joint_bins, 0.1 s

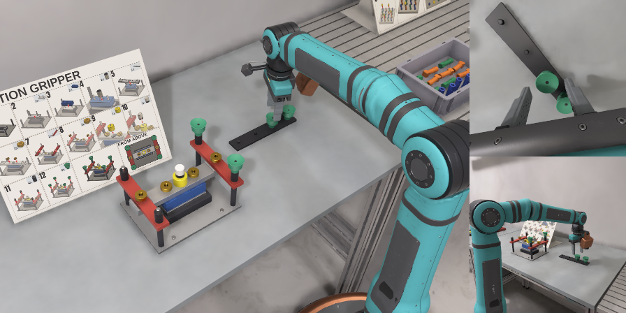R joints 10 -1 105 0 76 104, 635 -104 71, 0 0 -100, 91 -41 0, 53. Base. Camera -172 696 1031, 54 -45 -72, -60 -80 4

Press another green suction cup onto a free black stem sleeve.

128 129 130 128 125 128 123 128 128 128
